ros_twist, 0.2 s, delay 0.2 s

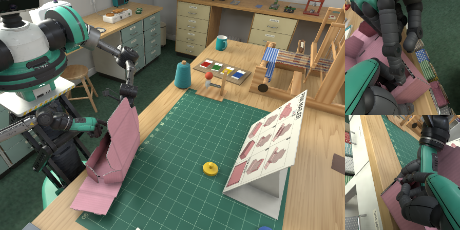R 351 -11 937, 22 15 -96, 50 83 24, 0, tips 33 79 94, 29 115 119, 5 40 64, -10 38 59, -22 38 54. L 405 58 897, -1 3 -100, -23 97 4, 5, tips 15 -30 125, 22 -50 124, 4 -51 122, -12 -45 114, -27 -68 109. Base. Camera 949 -414 1615, -39 66 -64, 85 53 3

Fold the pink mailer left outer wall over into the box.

right_twist: {linear: {x: 0.004, y: -0.007, z: -0.001}, angular: {x: 0.00, y: 0.00, z: 0.00}}
right_gripper: {position: 0.000}
right_thumb: {thumb_x: 0.000, thumb_y: 0.000, thumb_z: 0.000}
right_index: {index_x: 0.000, index_y: -0.010, index_z: 0.000}
right_middle: {middle_x: 0.000, middle_y: 0.000, middle_z: 0.000}
right_ring: {ring_x: 0.000, ring_y: 0.000, ring_z: 0.000}
right_little: {little_x: 0.000, little_y: 0.000, little_z: 0.000}
left_twist: {linear: {x: 0.000, y: 0.000, z: 0.000}, angular: {x: 0.00, y: 0.00, z: 0.00}}
left_gripper: {position: 0.000}
left_thumb: {thumb_x: 0.000, thumb_y: 0.000, thumb_z: 0.000}
left_index: {index_x: 0.000, index_y: 0.000, index_z: 0.000}
left_middle: {middle_x: 0.000, middle_y: 0.000, middle_z: 0.000}
left_ring: {ring_x: 0.000, ring_y: 0.000, ring_z: 0.000}
left_little: {little_x: 0.000, little_y: 0.000, little_z: 0.000}
cmd_vel: {linear: {x: 0.000, y: 0.000}, angular: {z: 0.00}}
